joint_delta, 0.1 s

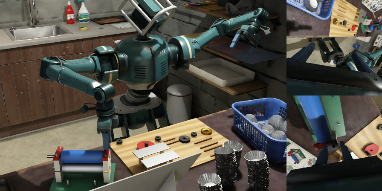R joints 119 60 -120 93 -76 85 147, 474 -364 150, 0 0 -100, -88 47 0, 34. L joints 53 113 -29 100 148 -104 11, 264 420 346, 10 -61 -79, -2 -79 61, 110. Torso joints 380. Base. Camera 1522 -715 851, -82 39 -42, 43 90 0

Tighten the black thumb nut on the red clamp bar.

R481506527500491511227500 B500500500
